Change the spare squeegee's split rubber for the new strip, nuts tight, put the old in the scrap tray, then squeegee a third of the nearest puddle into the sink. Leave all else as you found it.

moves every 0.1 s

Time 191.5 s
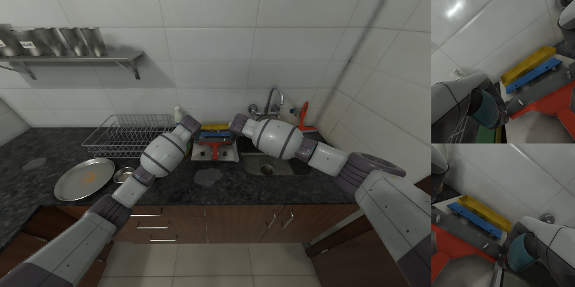C542 R529651424506599511504488599000t521545653i524571655m509554593e611592314 L471651422494599511510512401000t520455654i524429655m508446593e413628298 E500542

R498499499 L501499500t502500500
R498498499500499500500t501500500 L501498500
R498497500i500499499 L501497500
R498497500t502500500 L501497500t502500500
R498496500 L501497500
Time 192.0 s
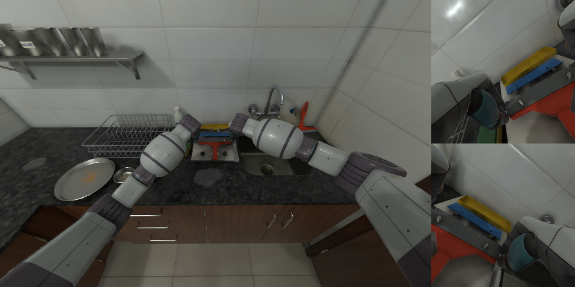C542 R529650424506599512504488599000t521545653i524571655m509554593e612592314 L471650422494599511510512401000t521455653i524429655m508446593e413628298 E500542

R498496499 L501497500
R498496500 L502496500t503500500
R499496500 L502496500
R499496500 L502495499
R498495499 L501495499
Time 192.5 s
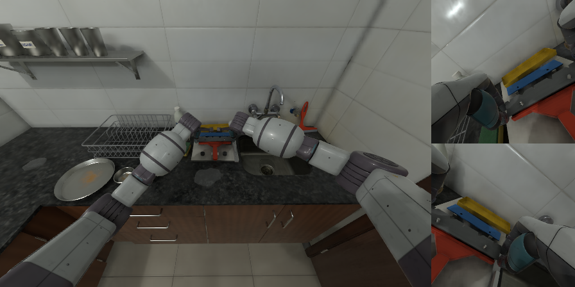C542 R529648424506599512504488599000t521545653i524571655m509554593e612591314 L471648422494599511510512401000t521455653i524429655m508446593e413627299 E500542

R498495499t502500500i500499500 L501494500
R499494499 L501494500
R499494499 L502493500
R499494499i500499500 L502493499
R499493499 L502492500
